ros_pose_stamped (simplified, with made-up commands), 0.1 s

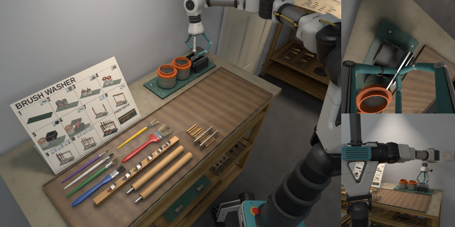R 393 -680 71, -17 18 -97, -68 69 25, 1, tips 0 -8 166, 5 4 166, -4 4 167. Base. Camera 532 499 851, 0 -70 -72, -100 -2 2
pose: {position: {x: 0.3928, y: -0.6797, z: 0.0705}, orientation: {x: 0.378, y: -0.917, z: -0.116, w: 0.043}}
gripper: {position: 0.0008}
thumb: {thumb_x: 0.0000, thumb_y: -0.0083, thumb_z: 0.1661}
index: {index_x: 0.0052, index_y: 0.0039, index_z: 0.1661}
middle: {middle_x: -0.0041, middle_y: 0.0038, middle_z: 0.1666}
base: {forward: 0.0000, left: 0.0000, turn_left: 0.000}

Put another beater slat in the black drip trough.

pose: {position: {x: 0.3914, y: -0.6792, z: 0.0666}, orientation: {x: 0.376, y: -0.918, z: -0.118, w: 0.044}}
gripper: {position: 0.0000}
thumb: {thumb_x: 0.0000, thumb_y: -0.0017, thumb_z: 0.1625}
index: {index_x: -0.0008, index_y: -0.0009, index_z: 0.1621}
middle: {middle_x: 0.0027, middle_y: -0.0014, middle_z: 0.1617}
base: {forward: 0.0000, left: 0.0001, turn_left: 0.000}
